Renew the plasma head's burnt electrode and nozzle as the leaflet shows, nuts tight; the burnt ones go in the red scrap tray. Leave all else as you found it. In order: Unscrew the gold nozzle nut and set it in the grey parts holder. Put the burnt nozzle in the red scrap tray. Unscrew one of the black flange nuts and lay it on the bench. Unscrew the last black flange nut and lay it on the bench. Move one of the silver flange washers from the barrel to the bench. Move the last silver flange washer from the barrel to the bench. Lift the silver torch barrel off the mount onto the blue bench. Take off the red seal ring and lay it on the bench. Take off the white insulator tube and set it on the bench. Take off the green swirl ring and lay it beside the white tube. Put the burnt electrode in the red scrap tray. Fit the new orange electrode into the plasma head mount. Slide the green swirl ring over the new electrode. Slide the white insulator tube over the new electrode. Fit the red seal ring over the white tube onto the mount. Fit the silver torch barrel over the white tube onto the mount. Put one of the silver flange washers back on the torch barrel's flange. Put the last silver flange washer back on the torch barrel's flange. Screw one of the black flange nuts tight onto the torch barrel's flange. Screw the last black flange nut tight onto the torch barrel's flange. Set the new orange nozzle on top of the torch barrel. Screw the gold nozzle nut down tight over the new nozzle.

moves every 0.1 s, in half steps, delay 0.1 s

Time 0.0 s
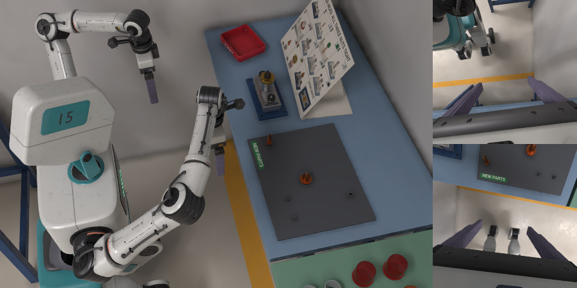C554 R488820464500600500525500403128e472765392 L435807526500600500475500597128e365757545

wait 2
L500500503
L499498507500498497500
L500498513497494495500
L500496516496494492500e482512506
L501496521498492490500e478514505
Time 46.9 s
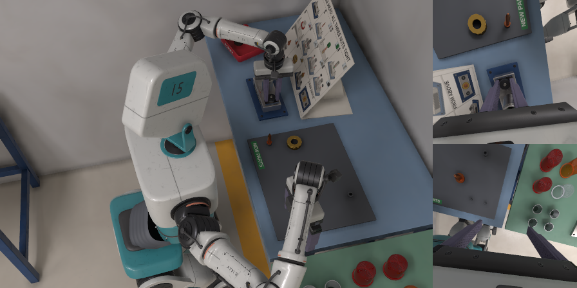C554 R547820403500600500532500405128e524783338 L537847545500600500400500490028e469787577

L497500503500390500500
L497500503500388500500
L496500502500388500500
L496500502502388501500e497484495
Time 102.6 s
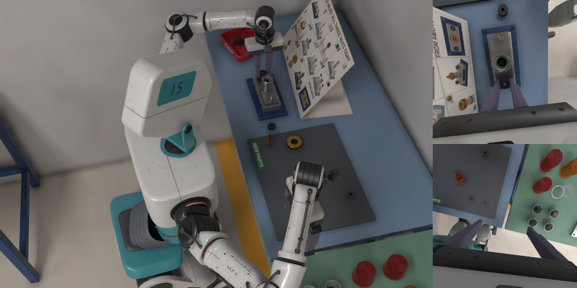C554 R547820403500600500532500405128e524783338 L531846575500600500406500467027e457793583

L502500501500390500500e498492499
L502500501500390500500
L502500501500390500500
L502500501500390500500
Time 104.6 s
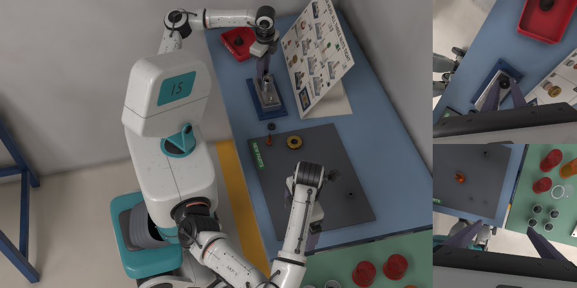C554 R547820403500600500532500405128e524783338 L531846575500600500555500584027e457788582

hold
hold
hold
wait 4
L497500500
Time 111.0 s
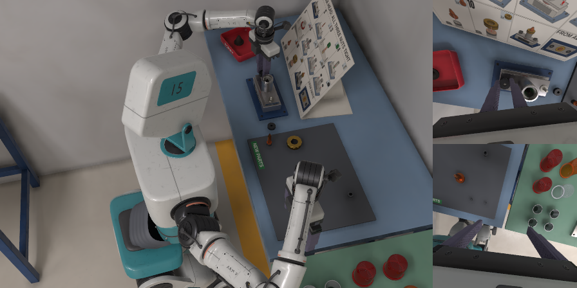C554 R547820403500600500532500405128e524783338 L531846575500600500560500420027e457791582

L500500500500390500500
L500500500500390500500
L500500500500390500500
L500500500500390500500e497488497
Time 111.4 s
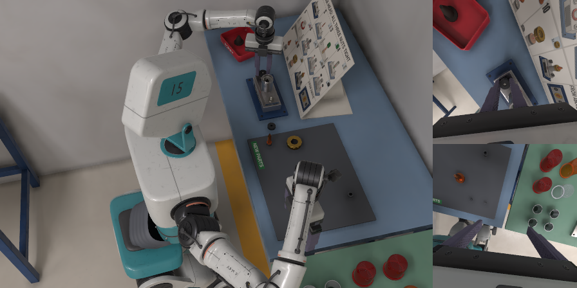C554 R547820403500600500532500405128e524783338 L531846575500600500600500491027e457790582

L500500500500392500500
L500500500500406500500
L500500500500424500500
L500496500500456500500
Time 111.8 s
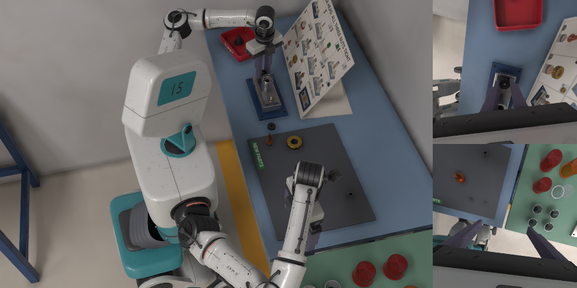C554 R547820403500600500532500405128e524783338 L531846575500600500583500555027e457788582

L500494500
L500494500
hold
hold
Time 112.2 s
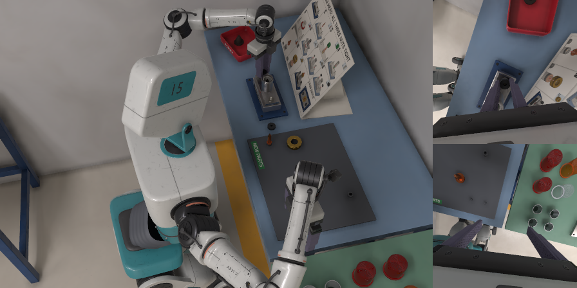C554 R547820403500600500532500405128e524783338 L531845575500600500571500570027e457788582

hold
L500484500
L500464497500506500500
L504440485500534500500
L511426470500564500500
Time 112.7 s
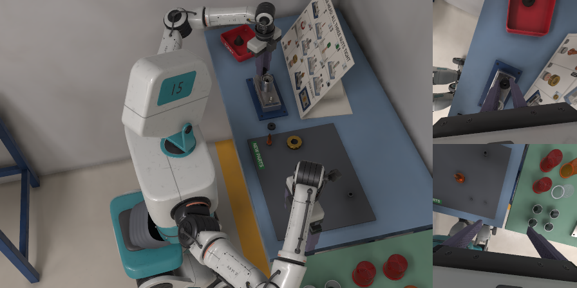C554 R547820403500600500532500405128e524783338 L531841575500600500572500569027e457787581

L520440444500580500500
L528468422500584500500e539476478
L531494412500584500500e543480476
L532508410500582500500
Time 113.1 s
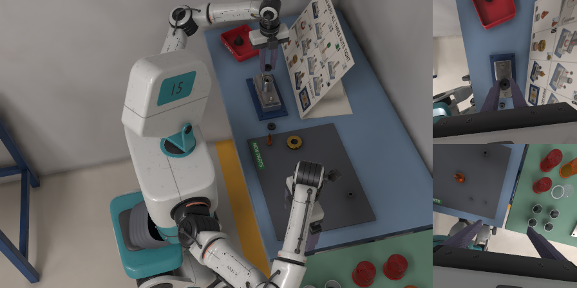C554 R547820403500600500532500405128e524783338 L535829563500600500598500520027e464781577

L530528413500582500500
L528546422498584499500
L525558428497584500500
L524564429497582500500
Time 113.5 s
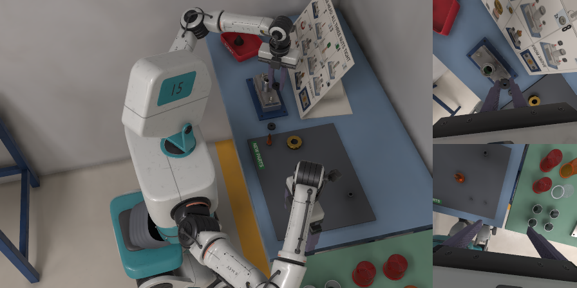C554 R547820403500600500532500405128e524783338 L542834545500600501591500458027e474781573

L523568434498582499500
L523570441500582497500
L517570454498574499500e531528487
L510564469498562499500e518522494
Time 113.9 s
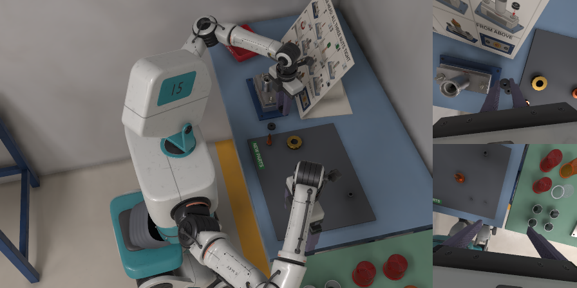C554 R547820403500600500532500405128e524783338 L547849530500600500548500412027e483788569

L504550485498536499500e507520501
L501534496500512500510
L502518501500502500509
hold
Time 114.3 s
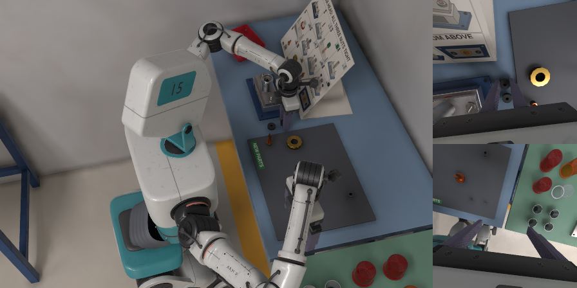C554 R547820403500600500532500405128e524783338 L548860526500600500521500402027e486792568

L499500502
L499500502500498500500
hold
hold
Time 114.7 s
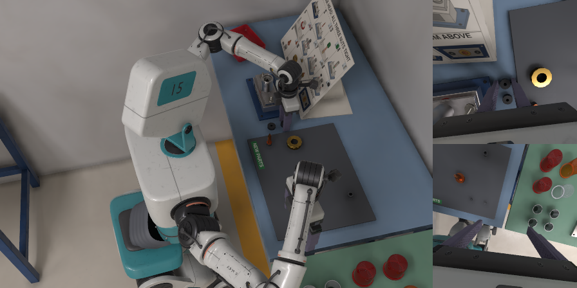C554 R547820403500600500532500405128e524783338 L548861526500600500520500402036e486792569

hold
L500482500
L499462502500500500497
L493434512
L483416530
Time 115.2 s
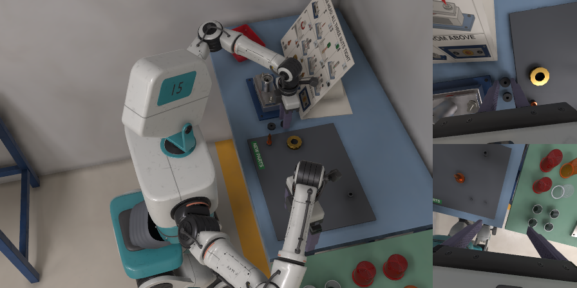C554 R547820403500600500532500405128e524783338 L548857526500600500521500402033e486791568

L472416550
L461432566
L459474572
L461514566
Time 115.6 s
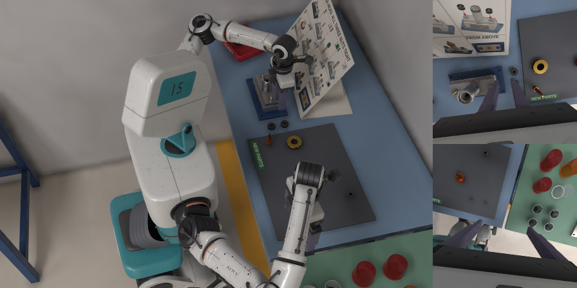C554 R547820403500600500532500405128e524783338 L544842534501600500521500402033e477786572

L477536541
L493538512
L500532500
L500522500
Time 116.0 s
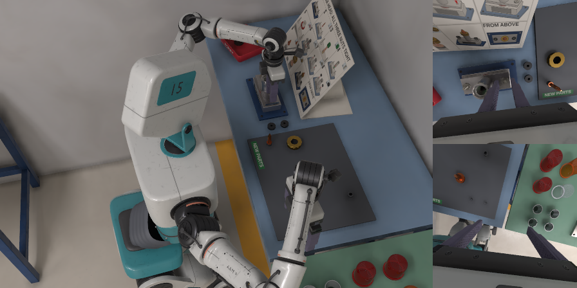C554 R547820403500600500532500405128e524783338 L537845545500600499521499402033e470790578

L500510500
hold
hold
L500500500500500500481
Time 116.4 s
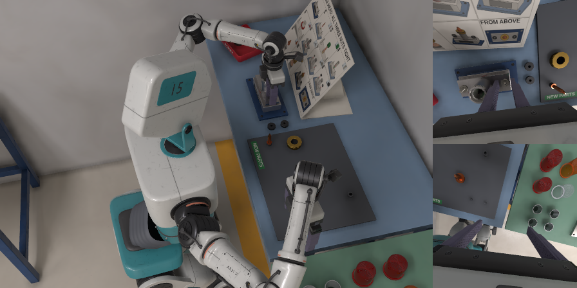C554 R547820403500600500532500405128e524783338 L537848545500600500521500402033e470791578

hold
hold
hold
hold
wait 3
